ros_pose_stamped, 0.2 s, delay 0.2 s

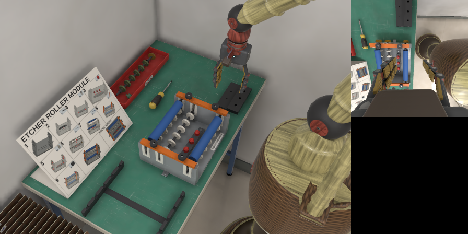R 377 -107 299, 0 1 -100, -100 -6 0, 80. Base. Camera 95 818 1232, 31 -57 -76, -88 -48 0
pose: {position: {x: 0.3766, y: -0.1068, z: 0.2991}, orientation: {x: -0.727, y: 0.687, z: 0.002, w: 0.005}}
gripper: {position: 0.0801}
base: {forward: 0.0000, left: 0.0000, turn_left: 0.000}

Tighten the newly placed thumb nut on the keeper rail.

pose: {position: {x: 0.3576, y: -0.1626, z: 0.3157}, orientation: {x: -0.708, y: 0.707, z: -0.002, w: 0.000}}
base: {forward: -0.0001, left: 0.0001, turn_left: 0.000}
